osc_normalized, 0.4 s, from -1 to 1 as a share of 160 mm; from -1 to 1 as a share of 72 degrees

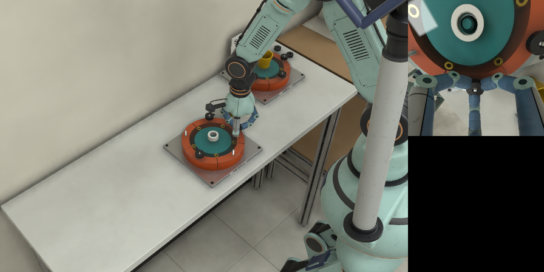R 364 64 891, -1 0 -100, 47 -88 0, 14, tips 0 -15 132, 10 9 132, -15 6 133. Base. Camera -186 945 1932, 42 -55 -72, -79 -61 1

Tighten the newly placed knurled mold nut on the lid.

[0.000, 0.000, 0.000, 0.000, 0.000, 0.000, 0.71, 0.000, -0.091, 0.041, 0.124, 0.049, 0.077, -0.111, 0.104, 0.091, 0.000, 0.000, 0.000]
